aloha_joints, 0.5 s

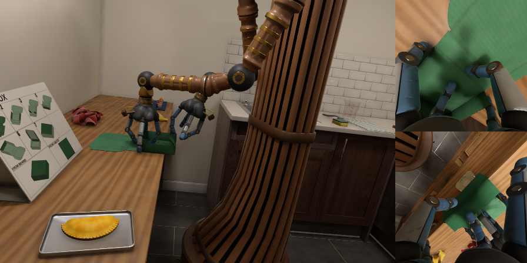R joints -22 -26 -14 115 -21 -71 53, 377 -54 912, 40 -1 -91, 88 -27 39, 37, tips 0 -26 179, 142 0 161, 1 30 180, -146 0 157. L joints -32 16 -5 70 2 -86 -158, 544 -89 859, 0 0 -100, 97 -25 0, 46, tips 0 31 178, 105 0 180, -1 -34 178, -110 0 178. Torso joints 657. Camera 733 1163 1297, -33 -90 -28, -94 30 13
[-0.553, 0.276, -0.087, 1.217, 0.027, -1.493, -2.759, 0.23, 0.000, 0.031, 0.178, 0.105, 0.000, 0.180, -0.001, -0.034, 0.178, -0.110, 0.000, 0.178, -0.383, -0.456, -0.252, 2.004, -0.369, -1.231, 0.932, 0.19, 0.000, -0.026, 0.179, 0.142, 0.000, 0.161, 0.001, 0.030, 0.180, -0.146, 0.000, 0.157, 0.657]

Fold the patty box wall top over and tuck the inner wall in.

[-0.554, 0.271, -0.088, 1.207, 0.025, -1.475, -2.757, 0.27, 0.000, 0.032, 0.178, 0.102, 0.000, 0.180, -0.002, -0.039, 0.181, -0.110, 0.000, 0.179, -0.377, -0.471, -0.193, 2.003, -0.280, -1.156, 0.883, 0.19, 0.000, -0.026, 0.179, 0.144, 0.000, 0.159, -0.001, 0.032, 0.181, -0.146, 0.000, 0.158, 0.657]
